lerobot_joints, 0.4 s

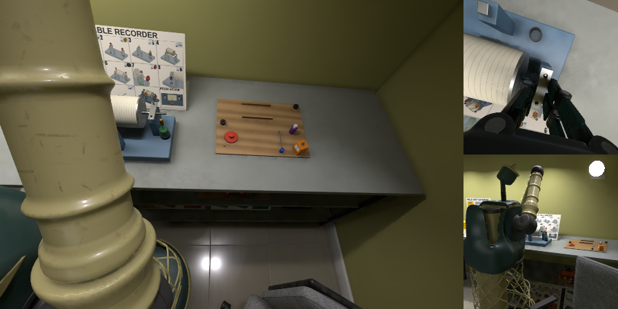R joints 144 -14 49 106 -28 -44 52, 528 250 162, 0 0 -100, -29 96 0, 19. Torso joints 632. Base. Camera 156 -325 752, 51 4 -86, 27 -96 11
{"j1.pos": 143.7, "j2.pos": -13.5, "j3.pos": 49.1, "j4.pos": 105.8, "j5.pos": -28.0, "j6.pos": -44.0, "j7.pos": 52.2, "grip.pos": 17, "t1.pos": 632.3, "forward.pos": 0.0, "left.pos": 0.0, "turn_left.pos": 0.0}

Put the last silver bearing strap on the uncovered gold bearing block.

{"j1.pos": 143.2, "j2.pos": -14.1, "j3.pos": 48.7, "j4.pos": 105.9, "j5.pos": -28.1, "j6.pos": -43.1, "j7.pos": 52.3, "grip.pos": 0, "t1.pos": 632.4, "forward.pos": 0.0, "left.pos": 0.0, "turn_left.pos": 0.0}
